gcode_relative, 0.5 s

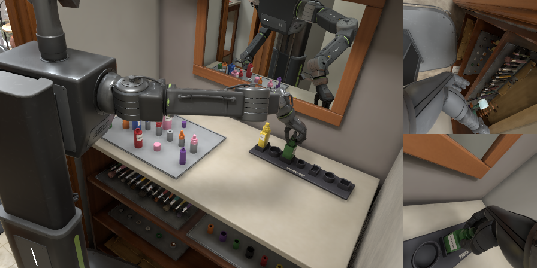R 500 -637 925, 1 1 -100, 27 -96 -1, 18, tips 12 23 104, 21 53 105, 5 54 106, -8 34 49, -18 33 44. L 146 114 714, 64 -73 22, -5 25 97, 81, tips 13 10 103, 18 -89 104, 3 -90 105, -11 -90 102, -24 -88 86. Base. Camera -605 -594 1621, 80 23 -56, 32 -94 8

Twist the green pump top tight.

T1 G91 G1 X0.9 Y0.9 Z-1.0 A-0.1 B0.2 C-26.4 S3.0
T1 M100 (index) -0.5 -0.9 -1.0
T1 M100 (ring) -0.4 0.4 -1.5
T1 M100 (little) -0.2 0.9 -0.9
T2 G91 G1 X0.8 Y-0.1 Z-0.2
